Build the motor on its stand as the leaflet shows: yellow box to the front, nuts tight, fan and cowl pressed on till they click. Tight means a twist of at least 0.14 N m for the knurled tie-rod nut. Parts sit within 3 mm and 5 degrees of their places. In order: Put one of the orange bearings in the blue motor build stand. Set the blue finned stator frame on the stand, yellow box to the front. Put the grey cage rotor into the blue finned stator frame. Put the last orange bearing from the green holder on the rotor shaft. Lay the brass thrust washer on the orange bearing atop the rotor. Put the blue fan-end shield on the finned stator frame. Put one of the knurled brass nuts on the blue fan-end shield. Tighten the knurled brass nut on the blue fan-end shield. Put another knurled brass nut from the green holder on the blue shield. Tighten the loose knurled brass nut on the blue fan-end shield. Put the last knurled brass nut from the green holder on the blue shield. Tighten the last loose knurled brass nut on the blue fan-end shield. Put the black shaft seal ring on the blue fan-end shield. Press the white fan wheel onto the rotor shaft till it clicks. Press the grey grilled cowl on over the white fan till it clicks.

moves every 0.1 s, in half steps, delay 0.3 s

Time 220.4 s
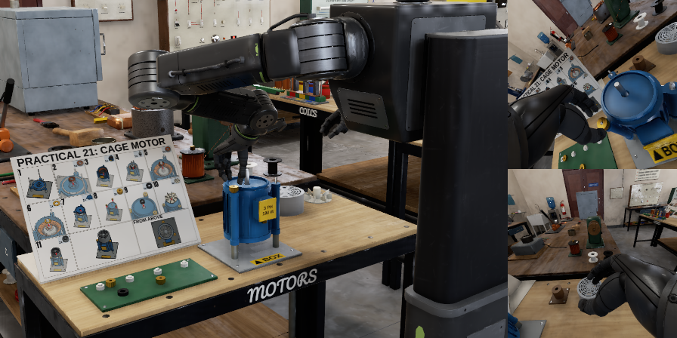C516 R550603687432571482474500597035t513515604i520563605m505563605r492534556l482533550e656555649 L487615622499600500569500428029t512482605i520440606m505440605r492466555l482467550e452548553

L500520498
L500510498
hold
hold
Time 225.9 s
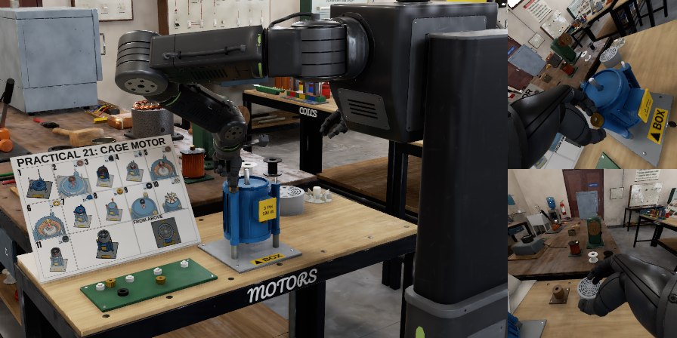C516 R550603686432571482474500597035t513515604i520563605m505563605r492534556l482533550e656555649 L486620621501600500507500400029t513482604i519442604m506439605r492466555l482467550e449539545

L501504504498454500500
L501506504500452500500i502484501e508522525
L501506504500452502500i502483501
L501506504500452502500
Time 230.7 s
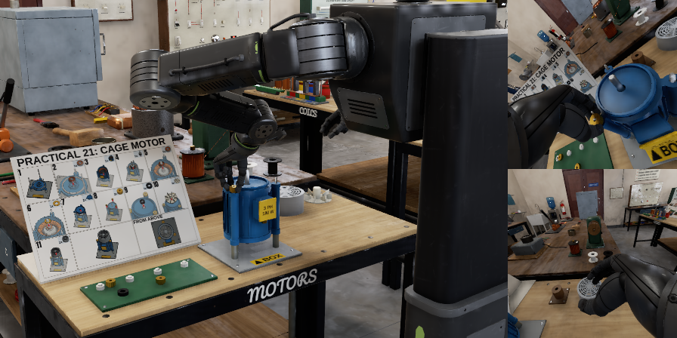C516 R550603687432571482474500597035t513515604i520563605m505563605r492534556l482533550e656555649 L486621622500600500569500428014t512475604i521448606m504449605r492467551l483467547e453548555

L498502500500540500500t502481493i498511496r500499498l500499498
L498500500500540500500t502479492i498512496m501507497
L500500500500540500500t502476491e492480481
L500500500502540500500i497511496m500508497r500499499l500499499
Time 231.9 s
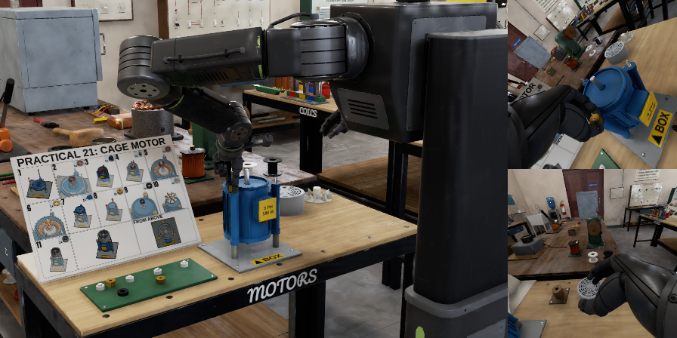C516 R550603687432571482474500597035t513515604i520563605m505563605r492534556l482533550e656555649 L486621622500600500511500401010t513474604i520451606m504452604r491464547l482465543e449540546

hold
L501500498
hold
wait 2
Lt500485495i499508497m500505498
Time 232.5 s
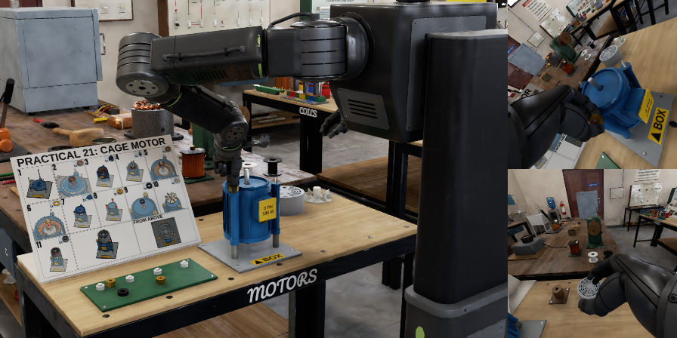C516 R550603687432571482474500597035t513515604i520563605m505563605r492534556l482533550e656555649 L486621622500600500507500400012t514475605i520450606m504451604r491464547l482465543e449540546

L500500500t500497500i500501500m500501500
Lt500501500i500499500m500499500
Lt500501500i499498500m500499500
Lt500501500i499497500m500498500
Lt500502499i500496500m500497499
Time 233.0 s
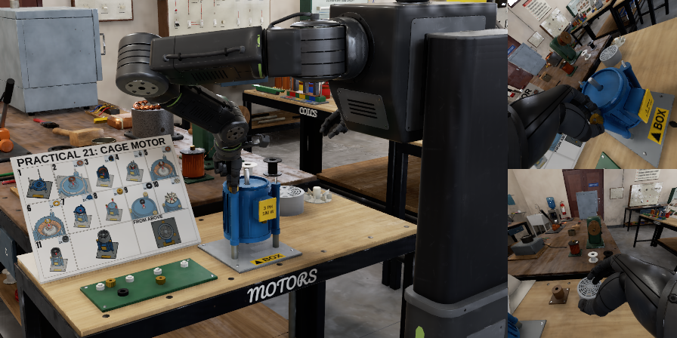C516 R550603687432571482474500597035t513515604i520563605m505563605r492534556l482533550e656555649 L486621622500600500507500400015t514477605i521450606m504450605r491464547l482465543e449540546

L500500498t500506499i500488500m500492500r500500501l500501502
Lt499506499i500485499m501488500r501503503l500501503
Lt499503500i500484500m501493501r500502505l501502503
Lt499500500i500485501r500501503l501501504
Li500486501r500500502l500500503
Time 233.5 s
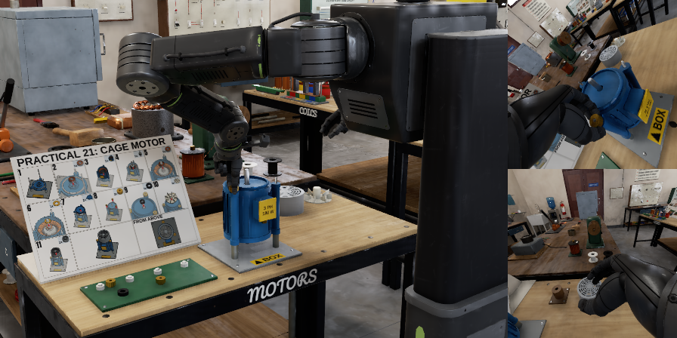C516 R550603686432571482474500597035t513515604i520563605m505563605r492534556l482533550e656555649 L487621622500600499507499400025t513482604i519447604m504442605r491465549l482466544e449540546

Lt500499500i501486502m501501500r500500502l500500503
Li501486502
Li502485502r500500502
Li502484502r500500502l500500501
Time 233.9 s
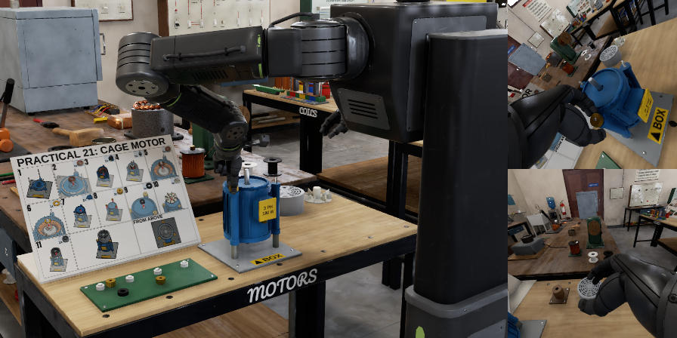C516 R550603686432571482474500597035t513515604i520563605m505563605r492534556l482533550e656555649 L486620622500600500507500400029t513482604i519443603m505440605r491466553l482467549e449540545

Li502484503
Li502483503
L501504504500488500500i503483502
L501506506500472500500i503482502
L501506506500460500500i503481501
L501506506500454500500i502480501
L499506504500452500500i502478501
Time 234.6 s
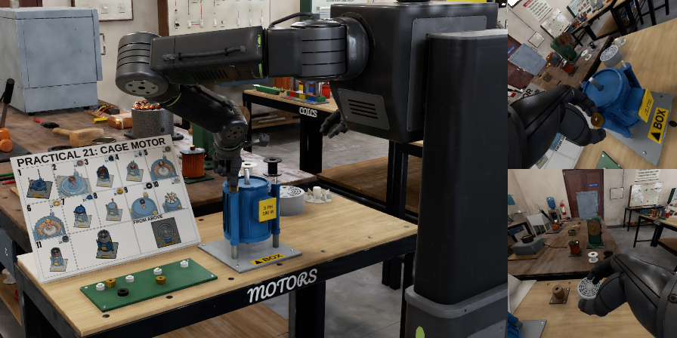C516 R550603686432571482474500597035t513515604i520563605m505563605r492534556l482533550e656555649 L486620621500600500510500401028t513482604i520443605m505440605r491467555l482467550e449541545

L499506504500452500500e511522528
L501506504498452500500i502477501
L503506505498452500500i503479500
L507504504500454500500
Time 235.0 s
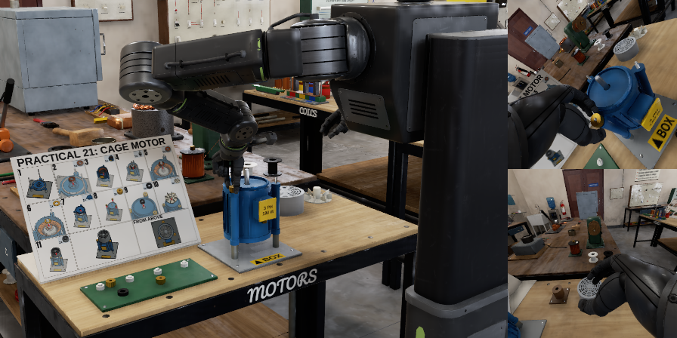C516 R550603686432571482474500597035t513515604i520563605m505563605r492534556l482533550e656555649 L486620622501600500535500407028t513482604i519443605m505440605r491467555l482467550e450545547

L507502503500454502500i503491499
L506502501500466502500i503496500
Li502503500
L501500498500492500500i501508500
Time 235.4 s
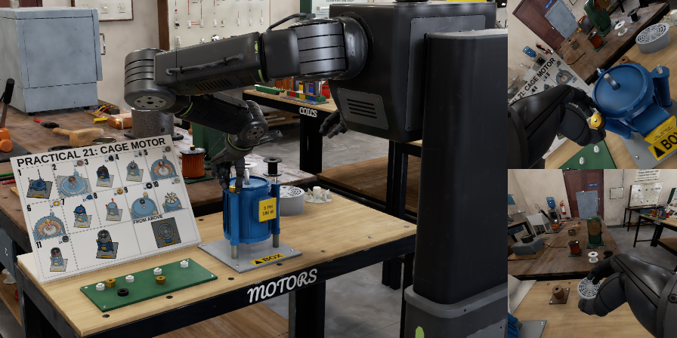C516 R550603687432571482474500597035t513515604i520563605m505563605r492534556l482533550e656555649 L486621622500600500560500420037t513482604i520426606m506440605r491467555l482467550e452549553

Li500510500
Li499512500
Li499512500
Li499511500
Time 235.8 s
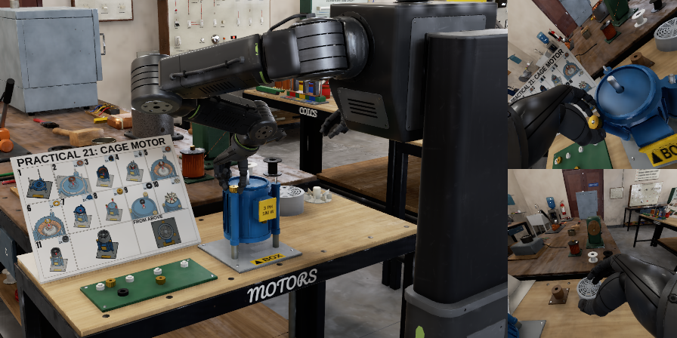C516 R550603687432571482474500597035t513515604i520563605m505563605r492534556l482533550e656555649 L486621623500600500569500428037t513482604i522426606m505440605r491467555l482467550e453550554

Li499509499
Li499507499
L501500494i499505499
L500498492
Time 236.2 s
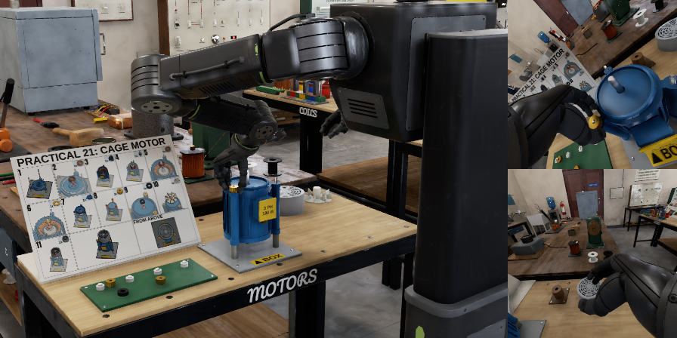C516 R550603687432571482474500597035t513515604i520563605m505563605r492534556l482533550e656555649 L486621623500600501569501428031t513482604i521438606m505440605r491467555l482467550e453550554

Li499501500
Li500498500
Li500496500
hold
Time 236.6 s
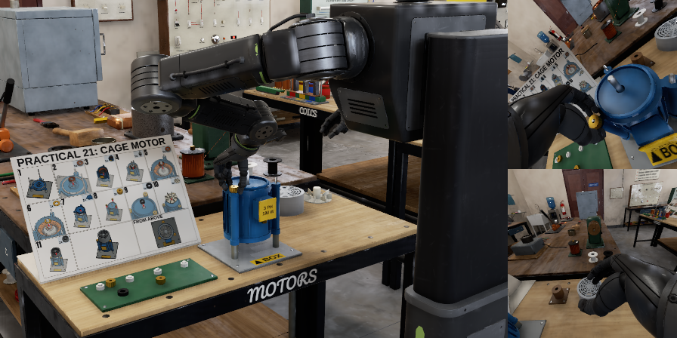C516 R550603687432571482474500597035t513515604i520563605m505563605r492534556l482533550e656555649 L487621622500600500569500428028t513482604i520444605m505440605r491467555l482467550e453550554

hold
Lt500498500m500501500
Lt500495500i500503500m500505500
hold
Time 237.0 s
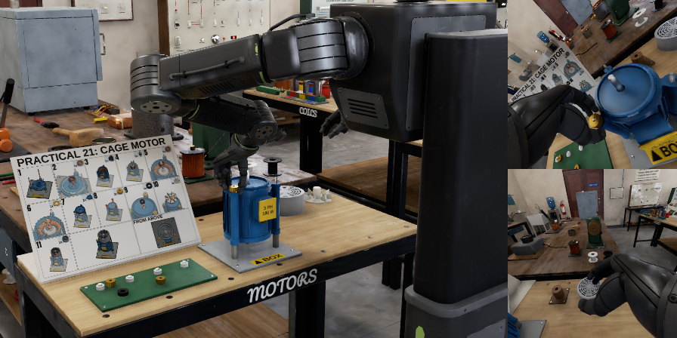C516 R550603687432571482474500597035t513515604i520563605m505563605r492534556l482533550e656555649 L486621622500600500569500428030t513482604i520440605m505440605r491467555l482467550e453550554

Lt500496500i500503500m500505500
Lt500496500i500503500m500505500
Li500503500m500505500
Lt500501500i500503501m500505500
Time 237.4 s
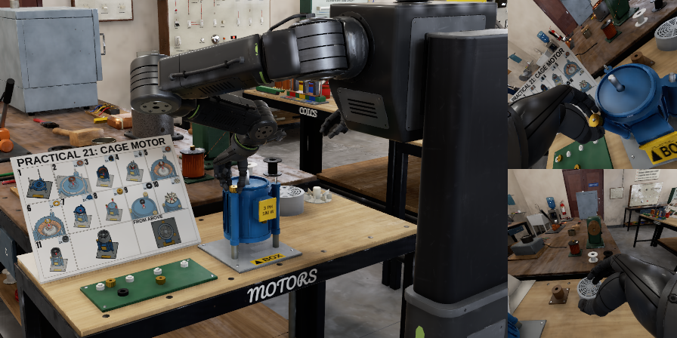C516 R550603687432571482474500597035t513515604i520563605m505563605r492534556l482533550e656555649 L486621622500600500569500428021t513477604i520443605m505445605r491467555l482467550e453550554

Li500503501m500500499
Li500504500m500499499
Li500506500
Li500506500
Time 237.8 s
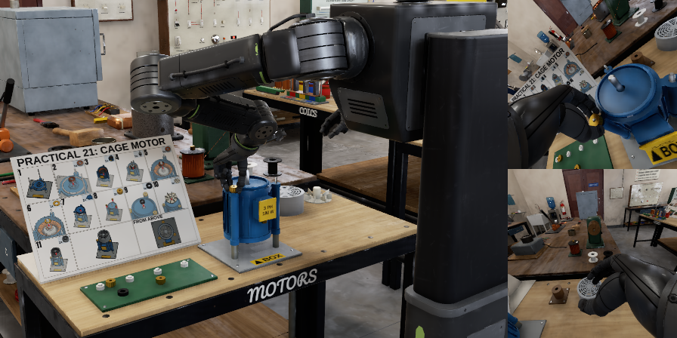C516 R550603687432571482474500597035t513515604i520563605m505563605r492534556l482533550e656555649 L486621622500600500569500428018t513478605i520446606m506447606r491467555l482467550e453550554

Lt500494499i500503499m500502500
L501500496t501485496i499506497m499506498r500499498l501500498
Lt502479493i498510495m499509496r500500497
Lt502481494l501500498
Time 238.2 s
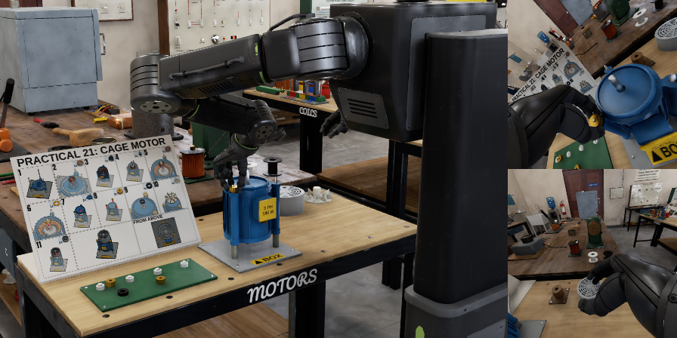C516 R550603687432571482474500597035t513515604i520563605m505563605r492534556l482533550e656555649 L486621622500600500569500428017t513478604i520449606m506447605r491467555l482467550e453550554

L500498498500506500500t501481494i498511496m500510496r500500498l500500498
L500500502500518500500r500500498l500500498e495488495
L499502504500528500500t501481493r500500498l500500498
L499502502500536500500
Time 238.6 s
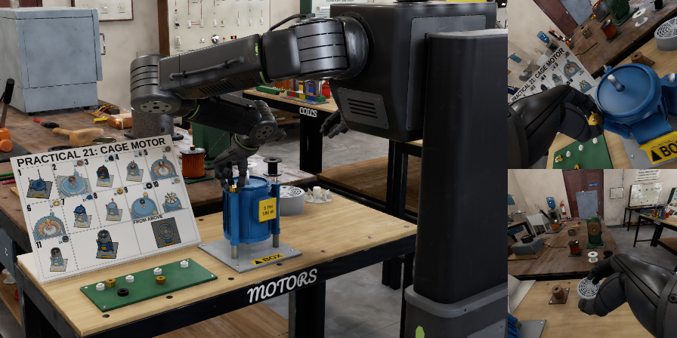C516 R550603687432571482474500597035t513515604i520563605m505563605r492534556l482533550e656555649 L487621622500600500569500427013t513475604i520450605m505448604r492466552l482467547e453550554

L500500502500538500500t502479492r500500498l500499498
L500500500500540500500t502477491r500500498
L500500500500540500500t502476491i498511496m499510496r500499498l500499498
L498500500500540500500e492480481
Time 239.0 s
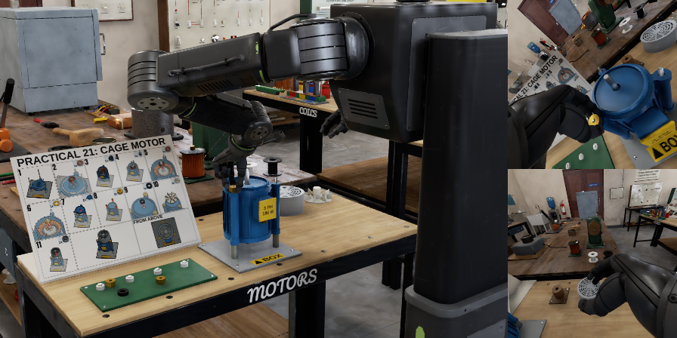C516 R550603686432571482474500597035t513515604i520563605m505563605r492534556l482533550e656555649 L487621622500600500554500416013t513476604i520451605m505449604r492467550l482467545e451547551

L498500500502540500500
L498500500502540500500
L498500500502540500500t499478492r500499499l500499499
L498500500500540500500t499478491i498508497
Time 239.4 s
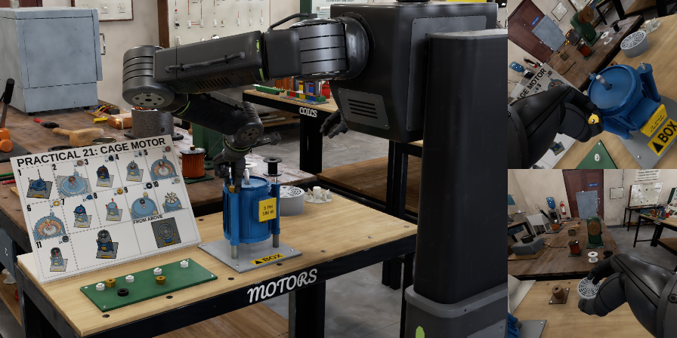C516 R550603687432571482474500597035t513515604i520563605m505563605r492534556l482533550e656555649 L487621622500600500531500405009t515474604i520453604m505451604r492466548l482466543e450545548

L496498501500534500500m500507497
L496498501500522500500t497478491r500499499
hold
L496500501500504500500
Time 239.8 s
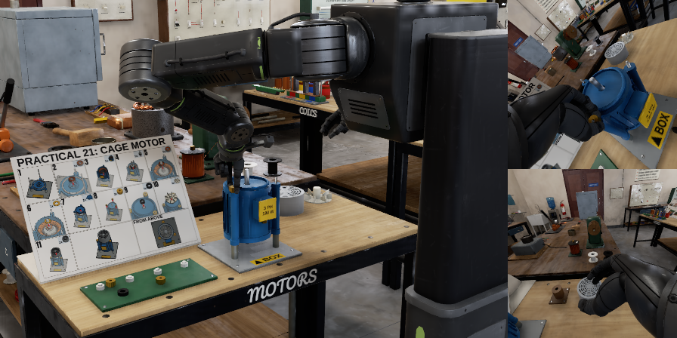C516 R550603687432571482474500597035t513515604i520563605m505563605r492534556l482533550e656555649 L487621622500600500511500401007t517473604i520454604m504452604r492465547l482465543e449542546

hold
Lt495477491m500509496
L500500498
hold
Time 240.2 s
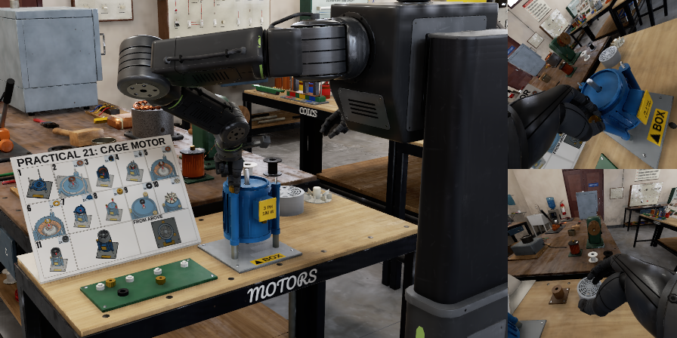C516 R550603687432571482474500597035t513515604i520563605m505563605r492534556l482533550e656555649 L487621622500600500506500400009t517474604i520454605m504451604r492464547l482465542e449541546

Lt494477491
hold
Lt497478491i498508497
Lt497489497i499504499m501505498
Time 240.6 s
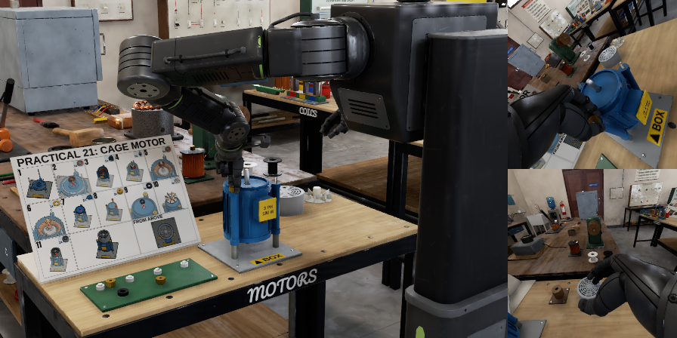C516 R550603687432571482474500597035t513515604i520563605m505563605r492534556l482533550e656555649 L487621622500600500506500400010t516474605i520454605m504450605r492464547l482465542e449541545

Lt501500500i500499500m500501500
Lt500501500m500499500
Lt500501500i500498500m500499500
Lt500503500i500496500m500497500
Lt499503500i500494501m500496500r500500501l500500501
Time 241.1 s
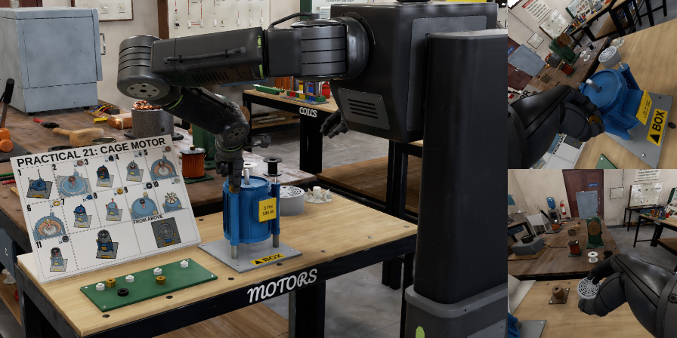C516 R550603687432571482474500597035t513515604i520563605m505563605r492534556l482533550e656555649 L487621622500600500506500400011t516475605i520453605m504450605r492464547l482465542e449541545

Lt498506500i501486501m500491500r500501504l500501503
Li501484501m501493500r500502506l501503503
Lt498503500i500482501r500501505l500501504
Li500481502m501497501r500501504l500501504
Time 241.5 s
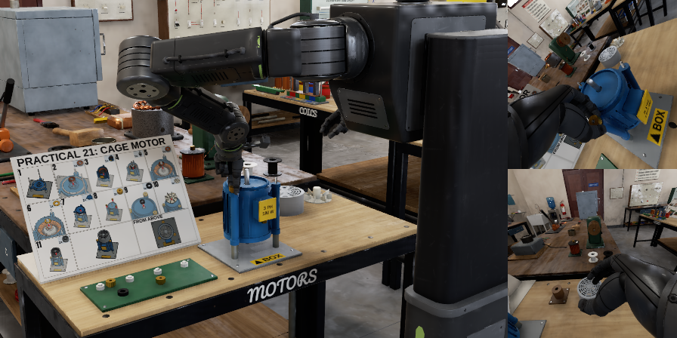C516 R550603687432571482474500597035t513515604i520563605m505563605r492534556l482533550e656555649 L487621622500600500506500400017t515479605i519452604m504446605r492464547l482465543e449541545

Lt499500500i501481502m501497501r500500502l500500502
Li501480502r500500502l500500501
Li502478502l500500501
Li502477502
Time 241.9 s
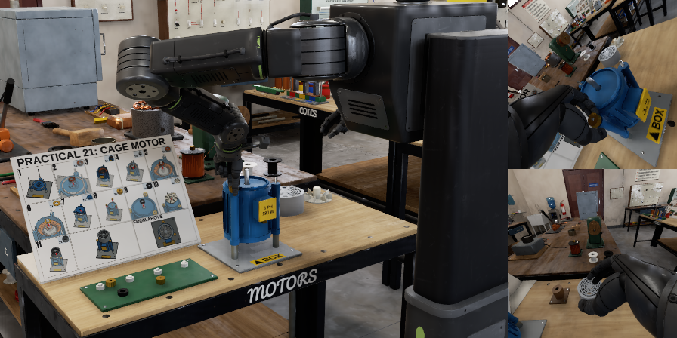C516 R550603686432571482474500597035t513515604i520563605m505563605r492534556l482533550e656555649 L487621621500600500506500400026t513483605i519447603m505440605r492466554l482467548e449541545

Li502476502m501497501l500500501
Li502474502
Li502473502
Li503472501
L502498510500496500500i503471501
L500498510502484500500i503470500
L498498511502472500500i503469500
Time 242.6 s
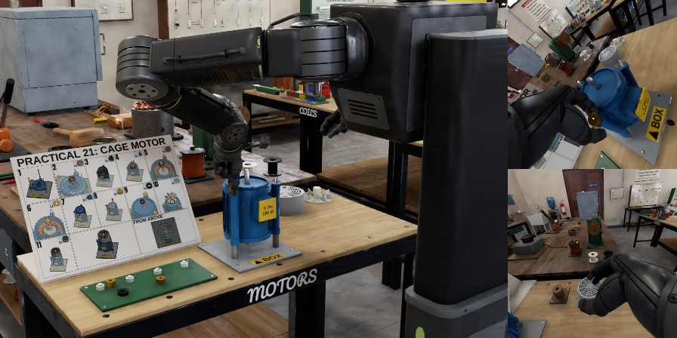C516 R550602686432571482474499597035t513515604i520563605m505563605r492534556l482533550e656555649 L487621621500600500506500400028t513483605i519445604m506439605r492466555l482467550e449541545

L498498511502462501500i503468500m500499501
L498498511500458502500i503467499m499500500
L498498511500458502500i503466498m499502499
L498498511500458500500
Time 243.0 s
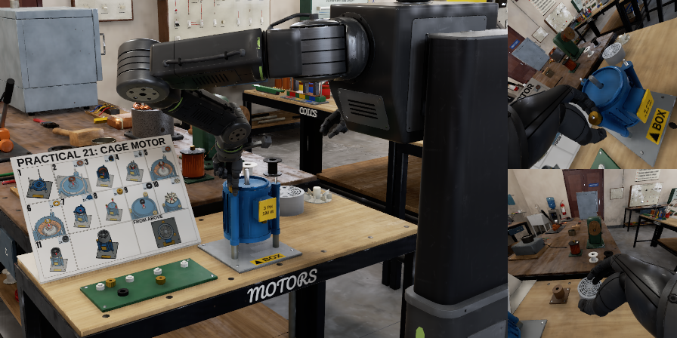C516 R550602686432571482474499597035t513515604i520563605m505563605r492534556l482533550e656555649 L487621621501600500519500402029t513483605i519444604m506437606r492466555l482467550e449543545

L500498510502458500500i504467498e508514527
L498498511502456501500i504467498
L500498508500456502500i504474498
L505500505500458500500i503489498
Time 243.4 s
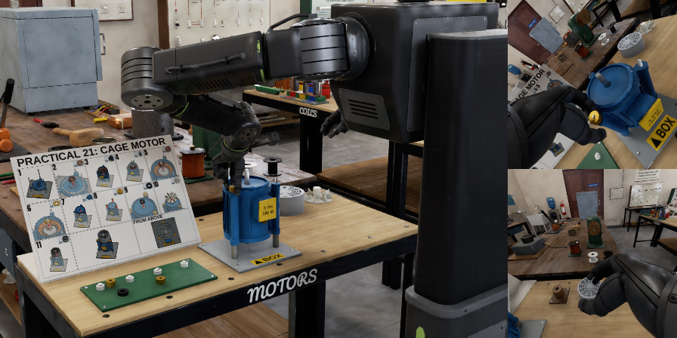C516 R550602686432571482474499597035t513515604i520563605m505563605r492534556l482533550e656555649 L487621621500600500541499409031t513483605i519439605m505439605r492466555l482467550e450547547

L506498499500458500500i502504501
L505498495500462500500i501509501e512506532
L501498496500474502500i499518502
Li498519501
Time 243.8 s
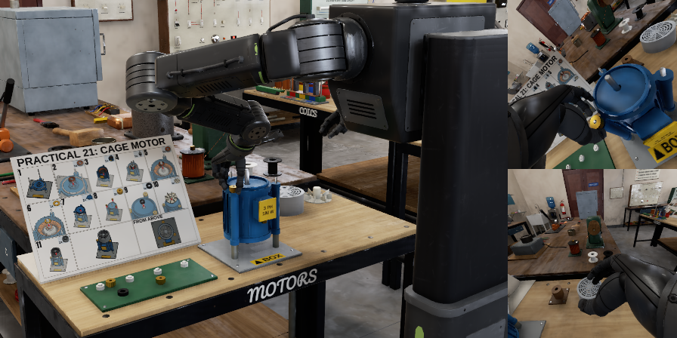C516 R550603687432571482474500597035t513515604i520563605m505563605r492534556l482533550e656555649 L486621623500600500563500422043t513483605i522415604m505439605r492466555l482467550e452549552

Li498514500
L500498498i499508499
hold
hold
